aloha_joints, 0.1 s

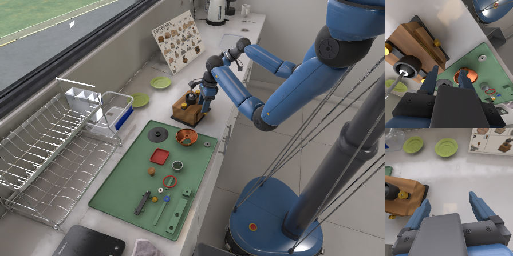R joints 6 8 95 19 -67 -29, 621 -206 1002, 61 24 -75, 36 -93 0, 94. L joints -23 15 93 -11 -104 -113, 517 75 990, 13 15 -98, -73 69 0, 50. Torso joints 822. Base. Camera 91 845 1737, 37 -59 -71, -84 -54 1
[-0.403, 0.259, 1.630, -0.194, -1.817, -1.978, 0.53, 0.106, 0.143, 1.663, 0.332, -1.165, -0.501, 1.00, 0.822, 0.000, 0.000, 0.000]

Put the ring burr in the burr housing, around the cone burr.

[-0.340, 0.173, 1.710, -0.248, -1.780, -2.016, 0.56, 0.106, 0.143, 1.664, 0.331, -1.165, -0.500, 1.00, 0.822, 0.000, 0.000, 0.000]
